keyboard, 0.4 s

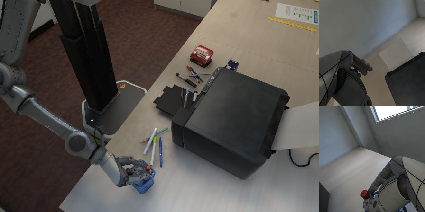R -48 705 270, 81 53 24, 29 0 -96, 3, tips 16 37 134, 17 65 136, 7 48 71, -11 45 63. L 250 265 676, 0 100 0, -88 0 48, 104, tips 9 10 133, 25 -112 135, 6 -113 135, -11 -113 131. Camera 829, 0 79 61, 100 0 0

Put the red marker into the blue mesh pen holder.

R> a2 thumb -2 -5 2 index -1 6 1 middle 1 0 -1
